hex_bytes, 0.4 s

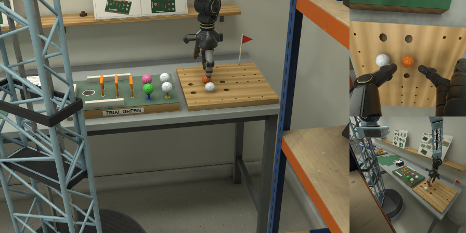R 113 764 1738, -1 100 0, -12 0 99, 54, tips 0 -40 176, 30 121 160, 0 38 178, -30 123 159. Base. Camera 832, -2 50 87, 100 3 0

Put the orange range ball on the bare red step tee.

80480580B800800800A3C800800800800800800800800800800800800800800800
